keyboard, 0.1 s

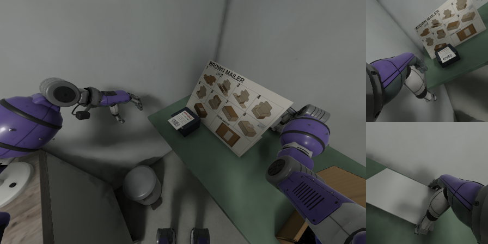R 529 526 419, -14 98 17, 78 0 63, 96, tips 15 -19 119, 21 111 122, 4 110 123, -12 110 120. L -218 374 351, 12 99 12, -70 17 -70, 73, tips 15 -3 124, 21 -91 125, 4 -91 125, -12 -91 122. Base. Head 0 51. Camera 1370, 0 77 63, 100 0 0

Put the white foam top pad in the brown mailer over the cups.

R> d1 r13 s2
